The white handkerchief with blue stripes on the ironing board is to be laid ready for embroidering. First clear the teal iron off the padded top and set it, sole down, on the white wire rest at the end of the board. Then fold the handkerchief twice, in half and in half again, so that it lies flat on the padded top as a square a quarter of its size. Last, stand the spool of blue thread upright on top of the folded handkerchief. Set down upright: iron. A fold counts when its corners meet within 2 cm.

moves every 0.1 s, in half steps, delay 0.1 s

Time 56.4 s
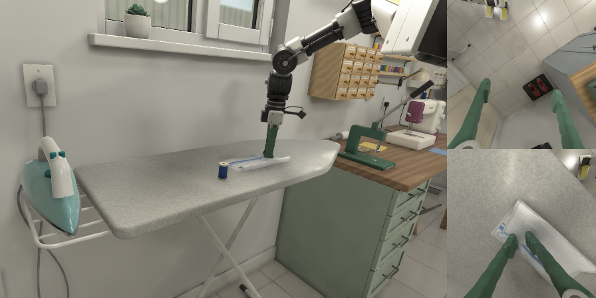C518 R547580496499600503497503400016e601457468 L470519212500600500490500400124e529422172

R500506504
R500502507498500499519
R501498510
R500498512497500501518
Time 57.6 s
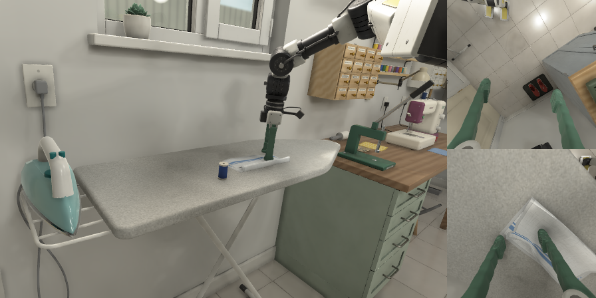C518 R548581503500600501498501400073e599461469 L470519212500600500490500400124e529422172

R500502512
R500502512
hold
hold
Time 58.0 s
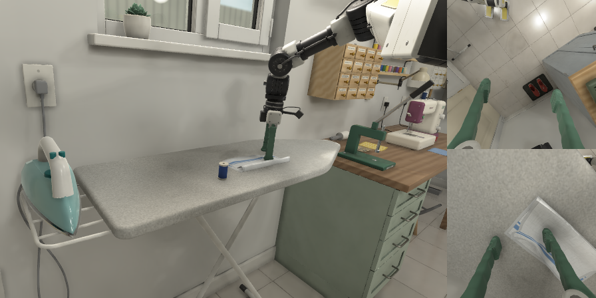C518 R548582505500600501498501400086e599462469 L470519212500600500490500400124e529422172

hold
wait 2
R499498502
hold
hold
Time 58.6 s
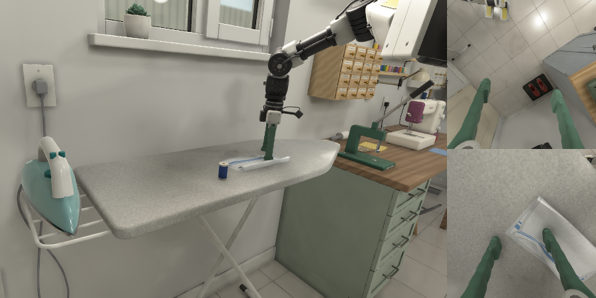C518 R548582505500600501498501400086e599463469 L470519212500600500490500400124e529422172

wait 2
R500492500
R499486497500500500483
R498486492500502500500
R499490486500506500464
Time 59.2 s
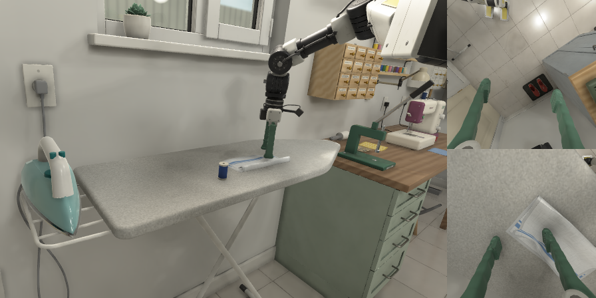C518 R548580505500600501497501400081e599461469 L470519212500600500490500400124e529422172

R498494483500508500500
R497498482498508499468
R496500479498508499500
R496502479500508500478
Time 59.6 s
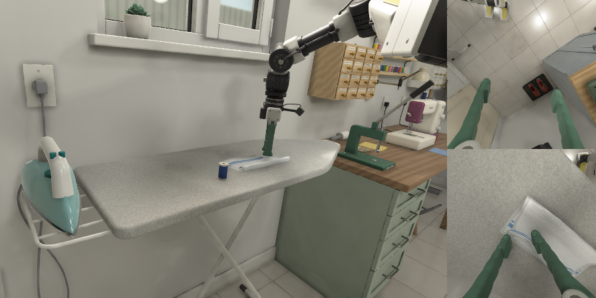C518 R547579501500600501492501400034e600460468 L470519212500600500490500400124e529422172

R498506483500506500500
R498510487500504500500
R500512493
R498510499
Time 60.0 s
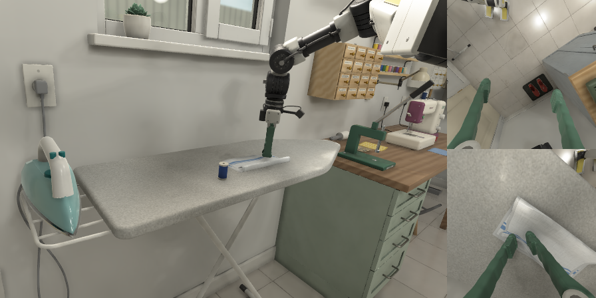C518 R546580498500600501488501401019e600460468 L470519212500600500490500400124e529422172

R499506502
hold
hold
R501502498
R500504500498502499500
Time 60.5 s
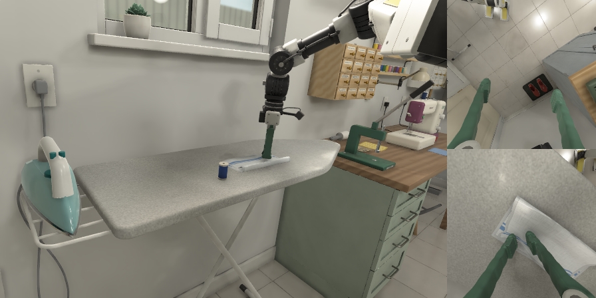C518 R546581498500600501488501401019e600461469 L470519212500600500490500400124e529422172

R500506500
hold
R500504500
R500504500
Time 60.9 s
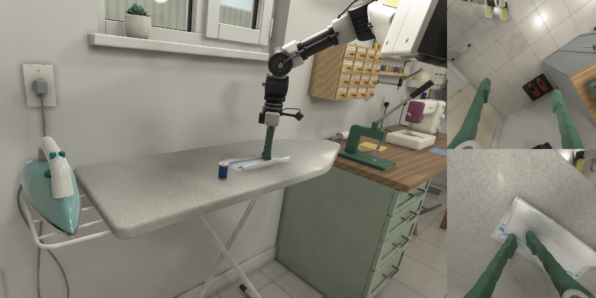C518 R546582498500600500487500401019e600462469 L470519212500600500490500400124e529422172

R500504500500500500506
R501504503
R501506505500500500512
R502506508
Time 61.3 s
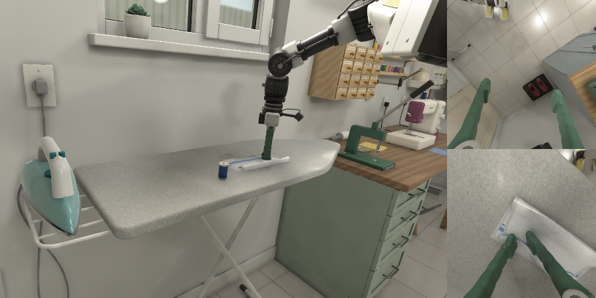C518 R546582498500600500487500401023e600462469 L470519212500600500490500400124e529422172

R501506505500500500507
R502506508
R502506508500500500508
R502506508
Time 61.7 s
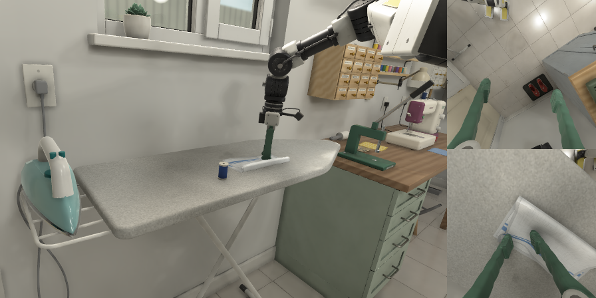C518 R546582499500600500487500401036e599463469 L470519212500600500490500400124e529422172

R500506507500500500507
R502506508
R503508506500500500507
R502508508
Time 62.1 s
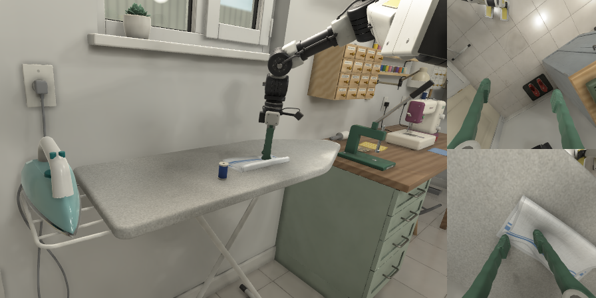C518 R547582501500600500487500401049e599463469 L470519212500600500490500400124e529422172

R500508507498500499507
R502508508
R502508508501500498508
R501508510
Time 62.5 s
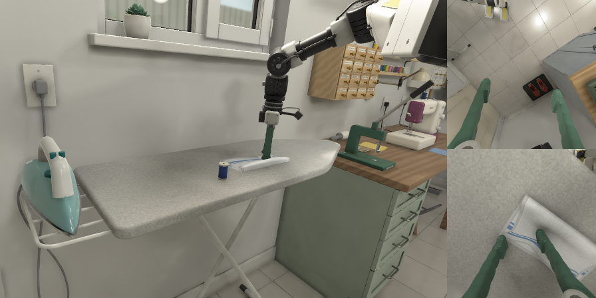C518 R547582502500600499487499401060e599464469 L470519212500600500490500400124e529422172

R501508505
hold
hold
hold
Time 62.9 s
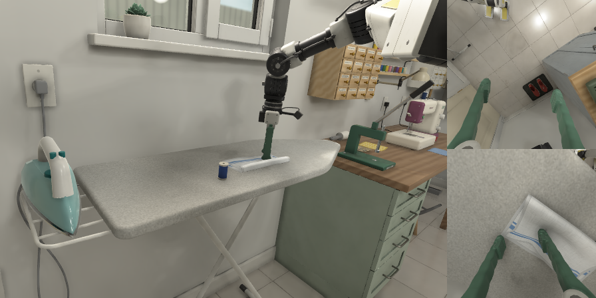C518 R547582503500600499487499401069e599465469 L470519212500600500490500400124e529422172

R502504504
R501502503
R499496502
R500490500
R501478498
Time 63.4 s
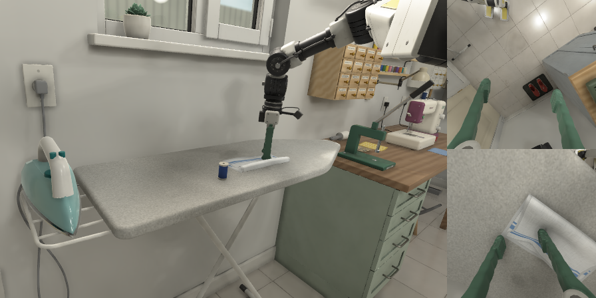C518 R547582504501600500487500401068e599464469 L470519212500600500490500400124e529422172

R500466496500502500497
R499462490500508500500
R496466479500518500490
R493478464500532500500
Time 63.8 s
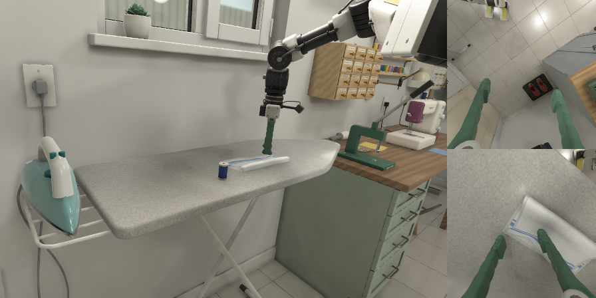C518 R547576503500600500484500401065e600459468 L470519212500600500491500400124e529422172

R490490450500546500492
R490496441500552500500
R490496441500552500492
R490496441497552501500
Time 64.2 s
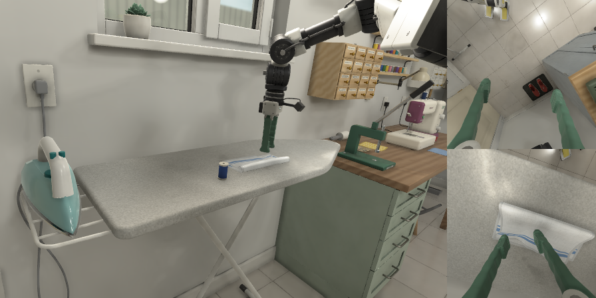C518 R545572493500600501455501411051e603457467 L470519212500600500490500400124e529422172

R490498441497552501496
R492498454500542500500
R494500466500530500500
R497500482498516499500
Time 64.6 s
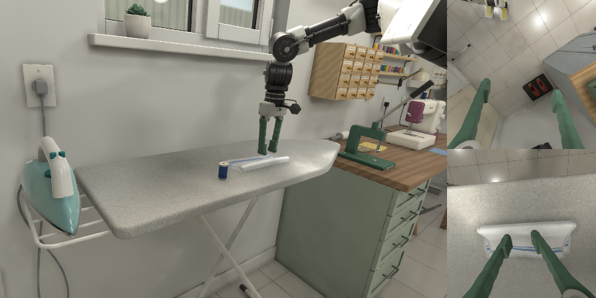C518 R543572481500600501426500432040e605457467 L470519212500600500490500400124e529422172

hold
hold
hold
R495502497499500502506
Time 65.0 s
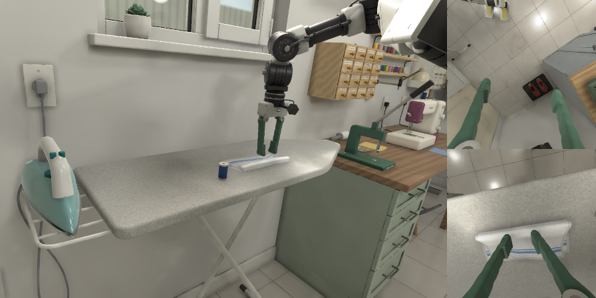C518 R543572479501600500422500438040e605458467 L470519212500600500490500400124e529422172

R488506493499500502516
R482510487
R479512485500498500520
R482512487
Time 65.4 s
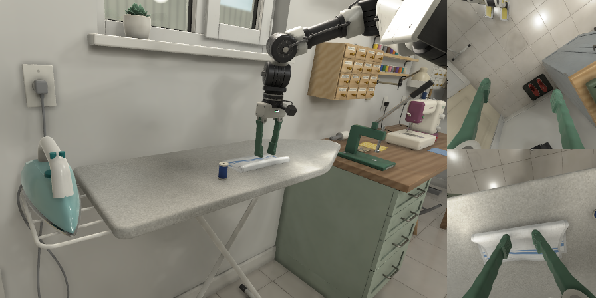C518 R540573477500600499422499438050e604460468 L470519212500600500491500400124e529422172

R490514489
R497512489
R502512489
R506512490
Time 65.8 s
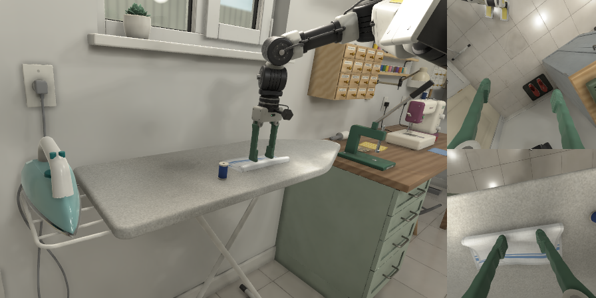C518 R538575475500600499422500437060e602464469 L470519212500600500490500400124e529422172

R507512488
R506510490
R506510490
R506512490
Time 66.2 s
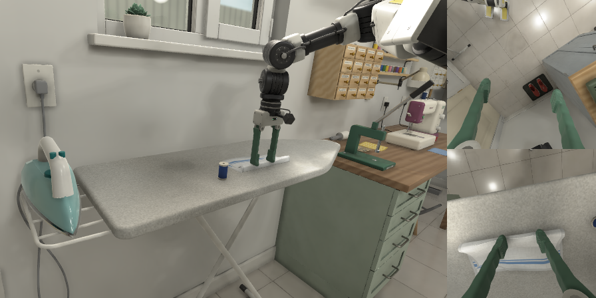C518 R539578472500600500422500437060e602464469 L470519212500600500490500400124e529422172

R505512491
R503510495
R501508498
R501506498
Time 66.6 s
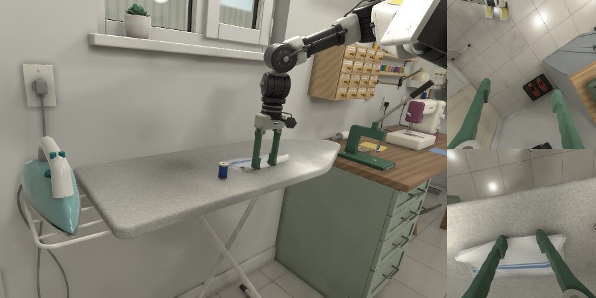C518 R540580471500600500422500437060e602464469 L470519212500600500490500400124e529422172

hold
hold
hold
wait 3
R500488500
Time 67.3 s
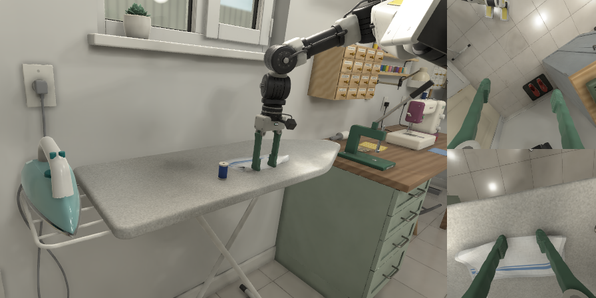C518 R540581470500600500422499437060e602464469 L470519212500600500490500400124e529422172

R502476501
R511464509
R521460519500500500494
R533466535
